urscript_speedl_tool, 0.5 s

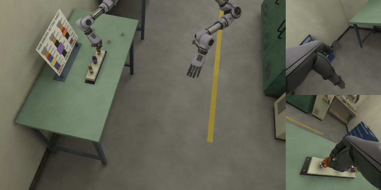R -314 1526 1327, 0 100 0, 86 0 -52, 14, tips 15 30 124, 21 59 126, 5 60 126, -12 42 56, -28 39 51. L 390 1372 1000, 0 100 0, 48 0 88, 96, tips 15 12 123, 26 -105 124, 5 -106 125, -16 -106 122, -40 -102 103. Base. Camera 1677, 3 87 50, 100 -3 0

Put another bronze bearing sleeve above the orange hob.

speedl(in_tool([-0.001, 0.000, -0.040, 0.00, 0.00, 0.00]), a=5) # right
rq_move(202) # right
set_thumb([-0.003, -0.019, 0.002]) # right
set_index([0.001, 0.015, 0.001]) # right
set_middle([0.000, 0.015, 0.002]) # right
set_ring([0.000, 0.000, 0.000]) # right
set_little([0.000, 0.000, 0.000]) # right
speedl(in_tool([0.000, 0.000, 0.000, 0.00, 0.00, 0.00]), a=5) # left
rq_move(0) # left
set_thumb([0.000, 0.000, 0.000]) # left
set_index([0.000, 0.000, 0.000]) # left
set_middle([0.000, 0.000, 0.000]) # left
set_ring([0.000, 0.000, 0.000]) # left
set_little([0.000, 0.000, 0.000]) # left
set_base([0.000, 0.000, 0.000])
